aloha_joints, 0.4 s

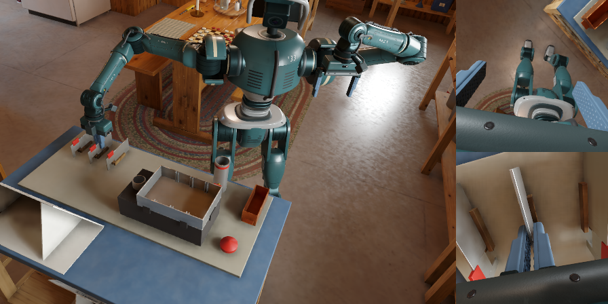R joints 87 123 -112 95 -90 66 2, 125 -647 61, 0 0 -100, 51 86 0, 6. L joints 127 43 -84 114 128 -105 78, 317 149 419, 0 0 -100, 0 -100 0, 110. Torso joints 476. Base. Camera 1257 -388 1000, -74 17 -65, 14 99 9
[2.209, 0.749, -1.471, 1.995, 2.237, -1.835, 1.362, 1.00, 1.525, 2.155, -1.950, 1.654, -1.578, 1.153, 0.029, 0.06, 0.476, 0.000, 0.000, 0.000]

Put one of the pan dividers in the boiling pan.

[2.209, 0.750, -1.471, 1.995, 2.237, -1.835, 1.362, 1.00, 1.527, 2.161, -1.934, 1.660, -1.582, 1.172, 0.029, 0.00, 0.476, 0.000, 0.000, 0.000]
